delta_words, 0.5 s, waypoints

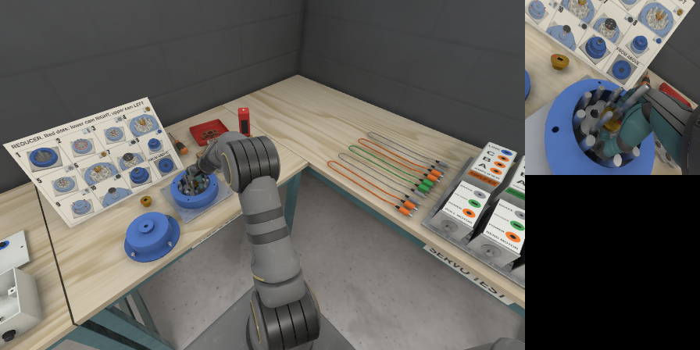R -250 629 566, -18 97 -17, -65 1 76, 29, tips 13 11 91, 13 68 91, 5 37 61. Base. Camera 670, 0 71 70, 100 0 0

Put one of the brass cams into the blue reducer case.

R left 1 up 108 near 2 tipaway 0 open 1t499500499i500500500m500500500 B500500500
